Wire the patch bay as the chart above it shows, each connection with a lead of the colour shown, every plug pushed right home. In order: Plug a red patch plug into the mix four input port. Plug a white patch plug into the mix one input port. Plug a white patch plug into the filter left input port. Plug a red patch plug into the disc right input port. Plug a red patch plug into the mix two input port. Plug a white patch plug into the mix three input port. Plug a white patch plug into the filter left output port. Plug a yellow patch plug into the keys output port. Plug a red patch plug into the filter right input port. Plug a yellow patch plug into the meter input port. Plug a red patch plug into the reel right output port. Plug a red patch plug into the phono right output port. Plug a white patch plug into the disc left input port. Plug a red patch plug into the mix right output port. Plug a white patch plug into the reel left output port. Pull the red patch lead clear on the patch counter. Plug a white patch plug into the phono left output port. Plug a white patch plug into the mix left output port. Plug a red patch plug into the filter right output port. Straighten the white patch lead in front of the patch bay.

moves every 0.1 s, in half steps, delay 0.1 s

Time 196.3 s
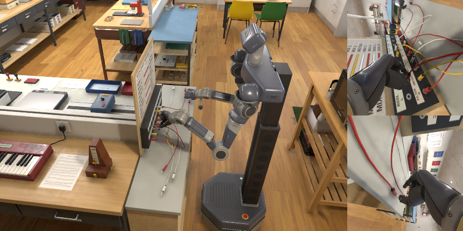C537 R530791688502571571402488514012t515527624i515566625m506544574r490540566l479539559e630772635 L479758568431572506491501400001t515465624i516443625m507455562r490457556l478459551e564770525

L496498502
L496498500
L496500500
L494500501
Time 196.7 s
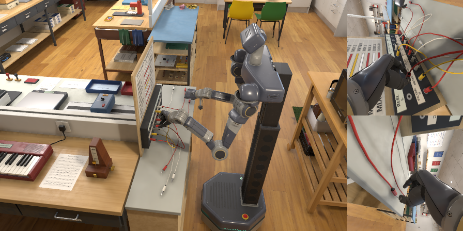C537 R530791688502571571402488514012t515527624i515566625m506544574r490540566l479539559e630772635 L478758569431572506491501400001t516465624i516443625m507455562r490457556l478459551e563769525

L492500501
L490498501
L490498501
L490500501
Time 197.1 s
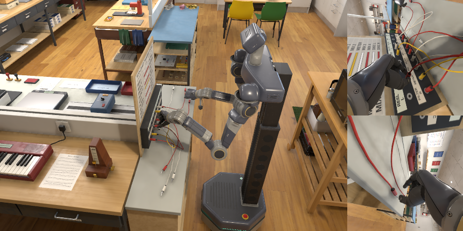C537 R530791688502571571402488514012t515527624i515566625m506544574r490540566l479539559e630772635 L476758569431572506491501400001t516465624i516443625m507455562r490457556l478459551e561769525

L502498500
hold
hold
L502500500
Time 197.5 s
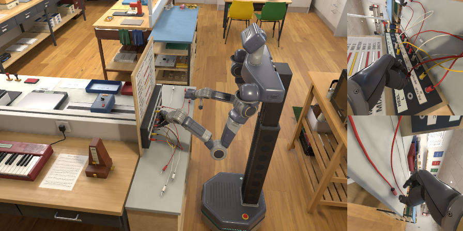C537 R530791688502571571402488514012t515527624i515566625m506544574r490540566l479539559e630772635 L476758569431572506491501400001t516465624i516443625m507455562r490457556l478459551e561768525

hold
hold
R502510504t500501500i500499500 L500498500t501484494
R503522508t500503499i500497499 L496498500t501488496i502511496
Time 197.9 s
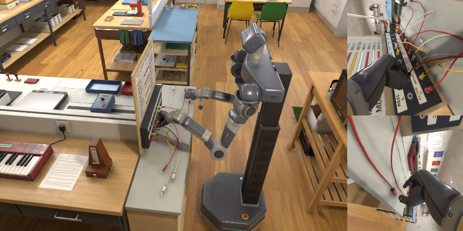C537 R530791688502571571402488514012t515527624i515566625m506544574r490540566l479539559e630772635 L476758569431572507491501400001t516465624i516443625m507455562r490457556l478459551e561769525

R505528507500502502500t500508498i501492498m500500498r500501498l500500499 Lt500496499i500504499
R503530506t500502500i500498500m499500500r500501500l501500500 L496500500t500501500i500499500
R500526502t500504499i500496499m500500499r500500499l500500499 Lt500502500i500498500
R500520502t501508498i501492498m500500497r500500497l500500497 L500502498500502500500t500502500i500497500
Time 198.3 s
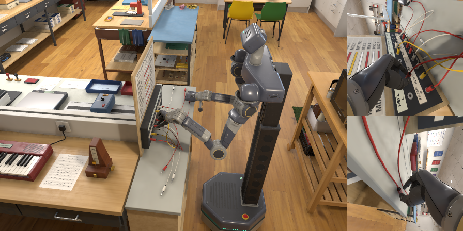C537 R531797689502571571402487515005t515532623i516562625m506543573r490541565l479539559e631771635 L475758569431572506491501400003t517466624i516442625m507455562r490457556l478459551e560768524

R502514500t499497501i499503501m500500501r500500501l500500501 L504502498500504502500
R502508500 L505502495500506504500
Rt501493502i499506501r500500502l500500502 L506502497498506502500
R504506501t503493502i500502500r500500501 L506502499498504502500t500501500m500500502r500501502l500500501
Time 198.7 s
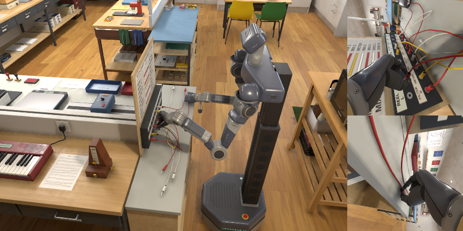C537 R530799689501570571402487515005t513534623i515564625m506543574r490540566l479539559e631771634 L475759568430571509488501401006t516468624i516439625m507455562r490457556l478459551e561769524

Rt504492502
Rt504492502 L504498501500502500500
Rt505491502 Lm500501501l500501501
R506506503t503501501i500496500 Lt499501500i499499500m500502503r500500502l500500501
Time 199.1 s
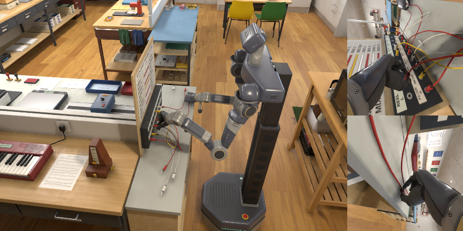C537 R530799689501570571402487515006t512532623i516565625m506544574r490540566l478539559e631771634 L476759568430571510486500401006t516468624i516439625m507455564r490458558l478459552e561769524

Rt503502501 Li499498500m500501504l501502505
Rt503503501i500496500 Lt499501500m500502504
Rt503503501i500495500 Lm499500506r500500502l500500503
Rt503500500i500499500 L500500502l501500502
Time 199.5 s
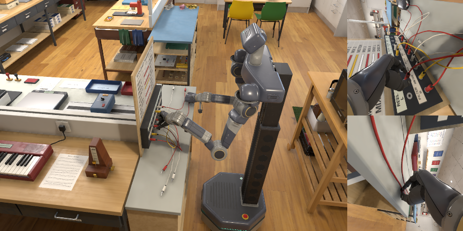C537 R531799689501570571402487515002t512535624i516561626m506543574r490540566l478539559e631771634 L476759568430571510486500401007t516469624i515437625m507458569r490458560l478461557e561769524

Rt504506498i501493498m500500499r500500499l500500499 Lm500499504r500500502
Rt504513495i502486494m500500497r500500497l501500497 Lr500500502l501500501
Rt505518494i503483493 Lm500499502r500500502l500500501
Rt505517494m500500497r500500497l501501497 Lr500500502l500500501
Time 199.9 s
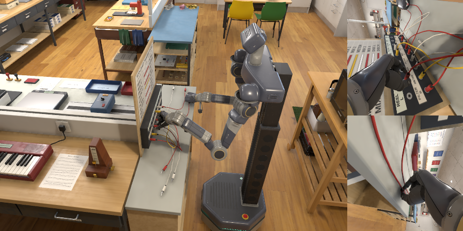C537 R531799689502570571402487515001t512536624i516559625m506544572r490540564l479539558e631771634 L475759568430571510486500401007t515469624i515436625m507457573r490458563l479461558e561769524

Rt505517494m500500497r500500497 L502498500
Rm500500497r500500497l500500498 Lr500501501
Rm500500497r500500497l500500498 Lr500501501
hold
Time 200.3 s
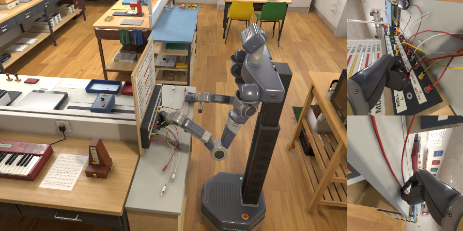C537 R531799689502570571402487515000t512536623i516559625m506544568r490540560l479540554e631771634 L476759568430571510486500401008t515470624i515437625m506456574r490459565l479461559e561769524

Rm500500497r500501497l500501498 Lr500501501
hold
Rm500500497l500501498 Lt499496500i500503500
Rt506517494m500500497r499501498 L500500502
Li500503500
Lt500497500i500503500
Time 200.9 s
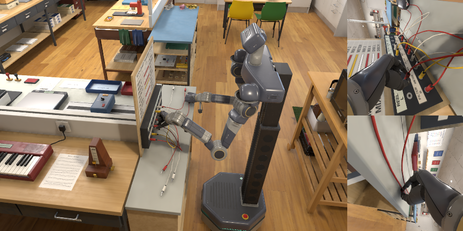C537 R531799689502570571402487515000t512536623i516559625m506544564r490541557l478541552e631771634 L475759568430571510486500401004t515467624i515439625m506456574r490460566l479461559e561769524

L500498500t500501500i500504500
Lt501495499i501504499
Lt502483494i503515494m500500497r500499498l500500498
L498500502t503472488i505525488r500500497
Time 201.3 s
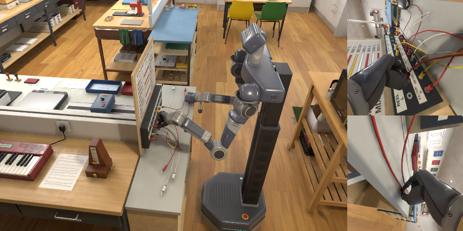C537 R531799689501570571402487515000t512536623i516559625m506544563r490542556l478541551e631771634 L475759568430571510486500401003t515467624i516441625m506456574r490460566l479461559e561768524

L496498502t504470486i505528486m500500497r500500497l501500497
L494498501i505528486m500500497r500500497
L490500501m500500497r500500497l501499498
L484500502m500500497r500500497l500499498
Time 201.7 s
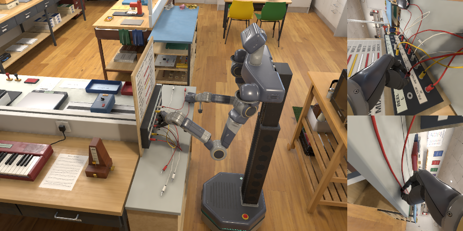C537 R531799689501570571402487515000t512536623i516559625m506544563r490542556l478541551e631771634 L475759568431571510486500401000t516464623i516442625m506456571r490460562l479461556e560768524

L480500501m500500497r500500497l500500498
L482500500m500500497l500500498
L480500500m500500497r500499497l500499498
L476500501
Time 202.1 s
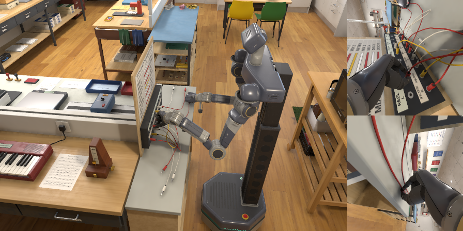C537 R531799689501570571402487515000t512537623i516559625m506544563r490542556l478541551e631771634 L473759569431571510486500401000t517463623i517442625m506456567r490460559l479460554e558767524

L476502501m500500497l500499498
L480502500m500499498r499499499
Lt501485494i502515494m500500499r500499500
Lt501500500i500501500m500500502r500500501l500500501
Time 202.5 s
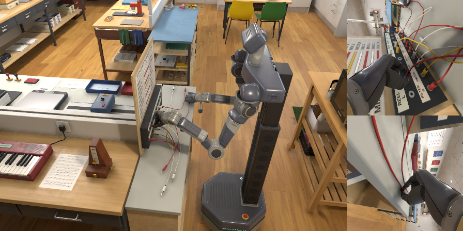C537 R531799689501570571402487515000t512537623i516559625m506544563r490542556l478541551e631771634 L470759569431571510486500401000t517463623i517442625m506456564r490459557l478459551e556766523

L494502499t500501500i500499500
L498502498t500502500i500497500
Lt499503500i500497500
Lt499506500i500496500m500500502r500501502l500500501
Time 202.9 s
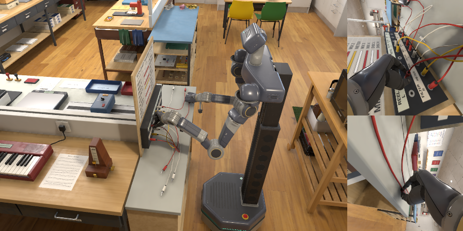C537 R531799689502570571402487515000t512537623i516559625m506544563r490542556l478541551e631771634 L469759569430571510486500401003t518466624i517439625m507456565r490459558l478459552e556766524

Lt499506500i499495500r500500503
Lt498504500i498497500m500500502r500501503l501502504
Li499499500m500500502l500501503
R502496500500498498500 L518498500t499501501m500500502r500500502
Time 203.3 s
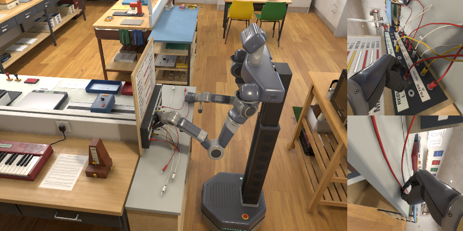C537 R531799689502570571402487515000t512537623i516559625m506544563r490542556l478541551e631771634 L469759569430571510486500401012t516472624i516434625m507456567r490459560l478459554e557766524

R501484496499496494500 L548498494m500500502r500500502l500500502
R500462484499490492500t505514495i502486495m500501499r500502499l500501499 L554500493m500500502r500500502
R498438470501484490500t503508498i501492498 L536498496m500500502r500500502
R497424456500478488500t502507498i501494498 L521492491500498500500m500500502r500500502l500500502
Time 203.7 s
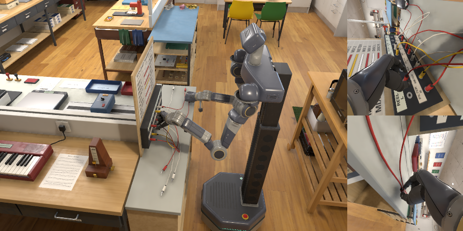C537 R530796688502571571401491511000t514536624i516559625m506544563r490542556l478542551e631771635 L476759568430571510486500401013t515473625i515433625m507456570r490460563l478460557e562769524

R493420444499472490500t501508498i501492498 L524482479500494500500m500500502r500500502
R490422437499468492500t500510497i501490497 L529476456500486500500m500500502r500500502
R488422433501468494500t501512496i502488496 L529476428500476500500m500500502l501501501
R487422429500466498500t501514495i502487495 L527480408500470500500
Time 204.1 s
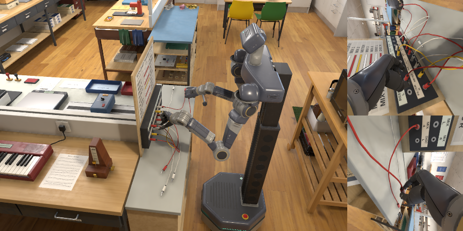C537 R528779676492571570400498491001t515536624i516560625m506545562r490543555l478542550e628772638 L482756563430571506492500400013t515473625i515433625m507456572r490460565l478460559e565770524

R485424427500466500500t501516494i502485494 L524488400500468500500m499500502
R480430424500466500500t501517494i503484494 L517492397500466500500
R476438420500464498500 L509496394500464498500m500500501
R474446421500464498500 L507498394500464498500
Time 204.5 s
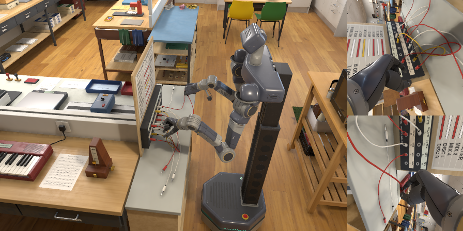C537 R524762660475570567406500465001t514536624i516559625m506545562r490543555l478542550e617775641 L486753541430571489516501401013t515473625i516433625m506456574r490460566l479461560e572772523

R472454421500464500500 L509500396500464500500
R468464419498464500500 L509502396498464500500
R463470418498464500500t501511496i501489496 L507500398498464500500
R459476416500464500500t501509497i501491497 L505500399500464500500
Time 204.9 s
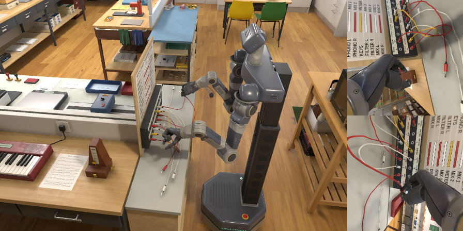C537 R516752642458570557419500441001t514536624i517559625m506545562r490543555l478542550e599776642 L488753516436571471542500409013t515473625i516433625m506456574r490460566l479461560e574773522

R457484415500464500500t501507498i500494498 L505502397500464500500
R455490413498464500500t501509497i501492497 L505500397498464500500
R455494411498464500500t502511497i502490497 L505498399498464500500
R455498413500462500500t502513496i502488496 L505500399500464500500
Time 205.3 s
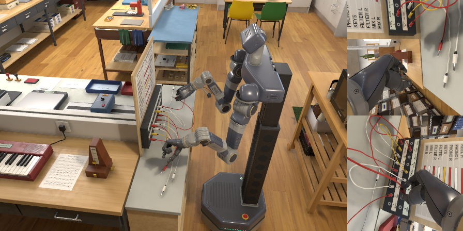C537 R506748622444571544438501421001t513536624i516559625m506545562r490543555l478542550e585774640 L489753493446571455565500424013t515473625i516433625m506456574r490460566l479461560e574772520

R453502417498462500500t502515495i502486495 L506502401500466500500
R452506421498464502500t502516494i502484494 L505502409498468500500
R452510423498464502500t502517494i503483494 L504502423498472500500
R458520437498466500500 L503500441498480502500
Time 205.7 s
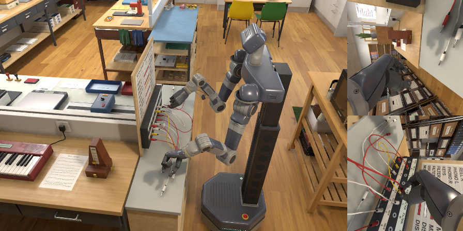C537 R494749602435571527463501407001t513536624i516559625m506545562r490543555l478542550e575770638 L490754470460571443582500443013t515473625i516433625m506456574r490460566l479461560e571770515

R471536461498470500500 L501500462500486502500
R482544484498478502500 L502498482500492500500
R488540500498488502500 L503496496
R493526505498494500500t504511496i500489496
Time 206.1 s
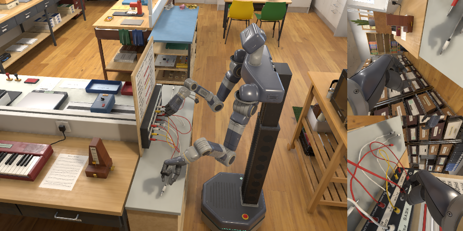C537 R487756591430571512484501401000t512537624i517559625m506545562r490543555l478542550e573769639 L490755460467571438588501453013t515473625i516433625m506456574r490460566l479461560e570769513

R493510505t504507498i500494498 L502498502
R495502505
hold
R500498502m500500501
